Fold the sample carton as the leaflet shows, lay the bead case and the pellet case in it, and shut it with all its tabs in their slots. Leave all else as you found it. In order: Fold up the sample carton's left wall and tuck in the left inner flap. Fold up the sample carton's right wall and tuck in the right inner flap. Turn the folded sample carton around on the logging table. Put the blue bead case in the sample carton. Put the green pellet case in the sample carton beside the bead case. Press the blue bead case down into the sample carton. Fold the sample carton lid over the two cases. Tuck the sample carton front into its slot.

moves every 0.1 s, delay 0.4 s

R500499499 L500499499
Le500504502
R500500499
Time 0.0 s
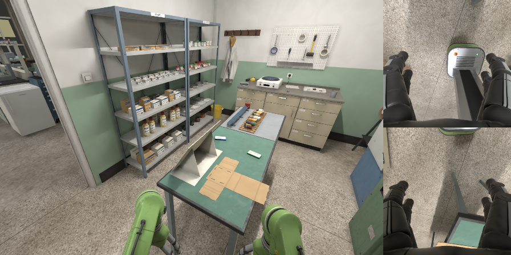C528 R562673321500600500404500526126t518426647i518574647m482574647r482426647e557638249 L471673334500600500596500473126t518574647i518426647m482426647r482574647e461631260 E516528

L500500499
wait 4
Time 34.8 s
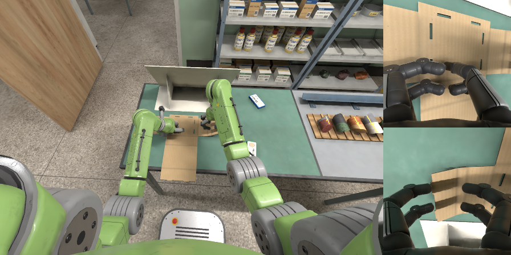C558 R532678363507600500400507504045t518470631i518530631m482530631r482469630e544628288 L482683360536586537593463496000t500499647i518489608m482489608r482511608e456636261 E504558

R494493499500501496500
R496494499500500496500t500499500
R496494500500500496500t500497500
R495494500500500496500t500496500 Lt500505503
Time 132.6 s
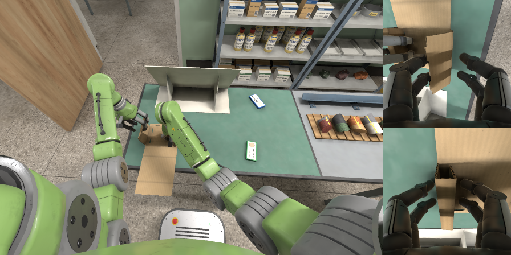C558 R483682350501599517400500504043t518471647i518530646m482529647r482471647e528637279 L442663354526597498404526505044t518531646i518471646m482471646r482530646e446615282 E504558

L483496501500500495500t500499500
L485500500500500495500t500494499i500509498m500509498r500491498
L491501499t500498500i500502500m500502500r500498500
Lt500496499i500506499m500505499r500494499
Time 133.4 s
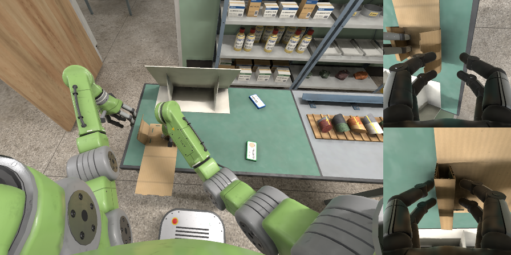C558 R483682350501599517400500504042t518471647i518529647m482529647r482471647e528637279 L431657354532595498405532505039t518528646i518473646m482473646r482527646e441609285 E504558

L501502500
L502507499500500499500
L503512499
L504513499500500499500
L505512500500500498500
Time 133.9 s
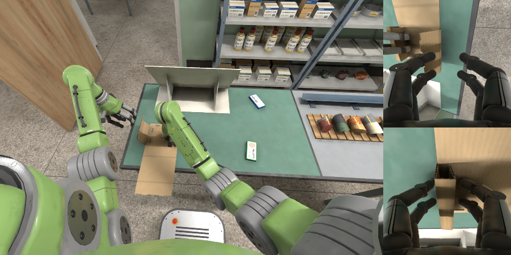C558 R483682350501599517400500504042t518471647i518529647m482529647r482471647e528637279 L431657354532595498405532505040t518528646i518472647m482472647r482528647e441609286 E504558

L507511499500500497500
L509509499500500496500
L511505498500500495500
Ri500510502 L512503498499500495500
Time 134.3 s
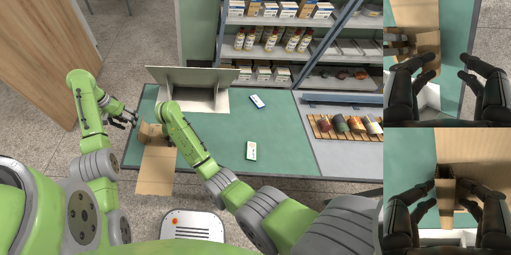C558 R483682350501599517400500504042t518471647i518529647m482529647r482471647e528637279 L432662354533594497406533505040t518528646i518472647m482472647r482528647e441612285 E504558

L512503498499500495500
L512504499500500495500
L512505499500500495500
L512506499500500496500
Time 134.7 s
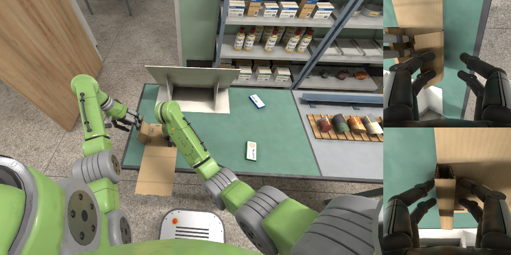C558 R483682350501599517400500504042t518471647i518529647m482529647r482471647e528637279 L436665354539592497408539505040t518528646i518472647m482472647r482528647e441614285 E504558

L512508499500500497500
L511509499
L509509498500500501500
Ri500510503 L508509498500500504500
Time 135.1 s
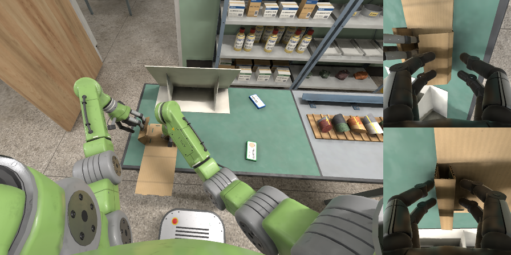C558 R483682350501599517400500504042t518471647i518529646m482529647r482471647e528637279 L441667354546589496411546505040t518528646i518472647m482473646r482528647e442615284 E504558

L507507499500500507500
L507506499500500508500m500499500
L505505499501500509500t500499500
L504504499501500508500
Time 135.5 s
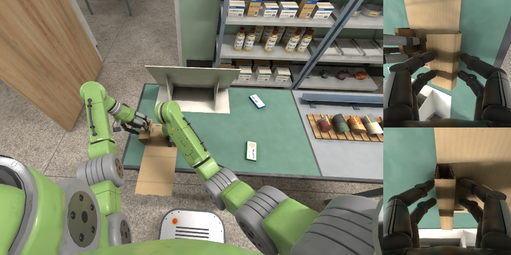C558 R483682350501599517400500504042t518471647i518529646m482529647r482471647e528637279 L445671353546589497411546505040t518528646i518472647m482472646r482528647e444617283 E504558

Lr500499500
hold
Lm500501500r500498500
hold
